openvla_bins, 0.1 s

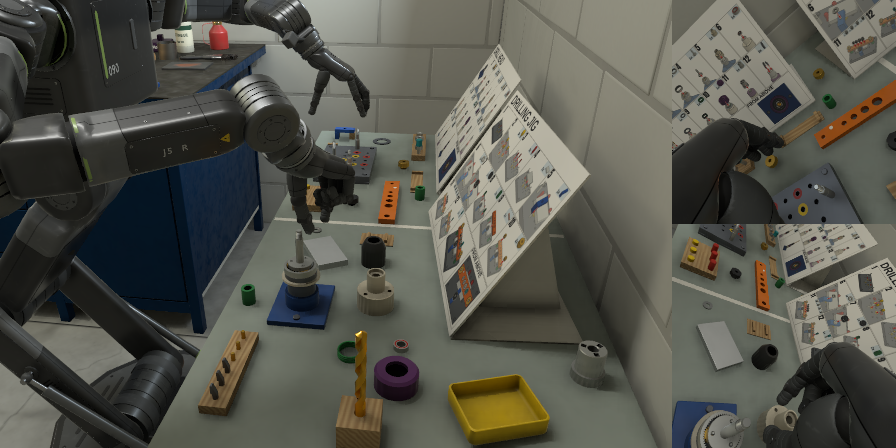R -28 -7 832, 4 87 49, 59 -42 69, 11, tips 15 29 124, 15 65 126, 6 44 72, -10 40 66, -22 39 58. L 4 -259 1286, 1 89 46, -99 -5 12, 96, tips 15 12 123, 21 -106 124, 4 -106 125, -13 -107 122, -28 -104 102. Base. Camera 1334, -1 -89 -46

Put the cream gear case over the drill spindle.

143 139 134 127 129 130 29 128 128 128 128 128 128 128 128 128 128 128 128 128 128 128 129 128 128 128 128 128 255 128 128 128 128 128 128 128 128 128 128 128 128 128 128 128 128 128 128
